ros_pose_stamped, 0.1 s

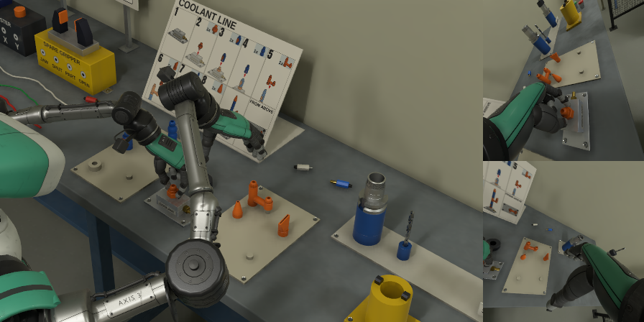R 557 -6 277, 0 0 -100, 100 0 0, 96, tips 15 -12 123, 21 106 124, 4 106 125, -13 107 122, -28 104 102. L 534 193 57, 0 0 -100, -73 68 0, 5, tips 4 -33 124, 26 -61 126, 7 -43 70, -10 -40 64, -22 -40 57. Camera -70 -1083 1249, 41 67 -62, 86 -50 3
right_pose: {position: {x: 0.5574, y: -0.0062, z: 0.2775}, orientation: {x: -0.707, y: -0.707, z: 0.000, w: 0.000}}
right_gripper: {position: 0.0960}
right_thumb: {thumb_x: 0.0149, thumb_y: -0.0120, thumb_z: 0.1231}
right_index: {index_x: 0.0211, index_y: 0.1056, index_z: 0.1242}
right_middle: {middle_x: 0.0039, middle_y: 0.1063, middle_z: 0.1253}
right_ring: {ring_x: -0.0126, ring_y: 0.1067, ring_z: 0.1216}
right_little: {little_x: -0.0282, little_y: 0.1043, little_z: 0.1022}
left_pose: {position: {x: 0.5342, y: 0.1933, z: 0.0569}, orientation: {x: 0.400, y: -0.916, z: 0.002, w: 0.000}}
left_gripper: {position: 0.0048}
left_thumb: {thumb_x: 0.0041, thumb_y: -0.0326, thumb_z: 0.1243}
left_index: {index_x: 0.0261, index_y: -0.0615, index_z: 0.1258}
left_middle: {middle_x: 0.0069, middle_y: -0.0433, middle_z: 0.0702}
left_ring: {ring_x: -0.0096, ring_y: -0.0402, ring_z: 0.0635}
left_little: {little_x: -0.0218, little_y: -0.0404, little_z: 0.0570}

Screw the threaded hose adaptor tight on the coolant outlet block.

right_pose: {position: {x: 0.5576, y: -0.0060, z: 0.2774}, orientation: {x: -0.707, y: -0.707, z: 0.000, w: 0.000}}
left_pose: {position: {x: 0.5346, y: 0.1937, z: 0.0564}, orientation: {x: 0.400, y: -0.917, z: 0.002, w: 0.000}}
left_gripper: {position: 0.0000}
left_thumb: {thumb_x: 0.0027, thumb_y: -0.0395, thumb_z: 0.1237}
left_index: {index_x: 0.0275, index_y: -0.0550, index_z: 0.1243}
left_middle: {middle_x: 0.0069, middle_y: -0.0433, middle_z: 0.0700}
left_ring: {ring_x: -0.0097, ring_y: -0.0402, ring_z: 0.0629}
left_little: {little_x: -0.0215, little_y: -0.0404, little_z: 0.0566}
